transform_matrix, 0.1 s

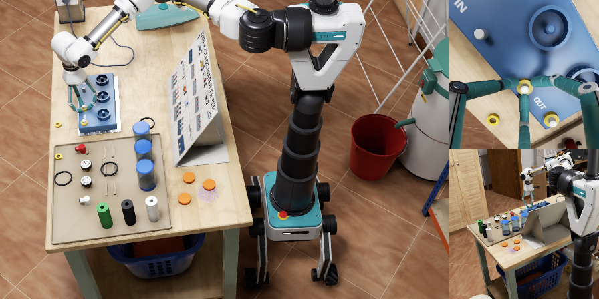R -92 -813 908, 0 0 -100, 87 50 0, 19, tips 0 -15 199, 14 9 199, -13 8 199. Base. Camera 1321 -378 2414, -62 4 -78, 5 100 1
matrix: -0.498 0.867 0.001 -0.092 0.867 0.498 0.001 -0.813 0.000 0.001 -1.000 0.908; gripper: 0.019; thumb: 0.000 -0.015 0.199; index: 0.014 0.009 0.199; middle: -0.013 0.008 0.199
base: 0.000 0.000 0.000

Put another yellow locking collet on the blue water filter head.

matrix: -0.498 0.867 -0.002 -0.093 0.867 0.498 0.002 -0.814 0.002 -0.001 -1.000 0.908; gripper: 0.017; thumb: 0.000 -0.016 0.199; index: 0.015 0.009 0.199; middle: -0.014 0.008 0.199
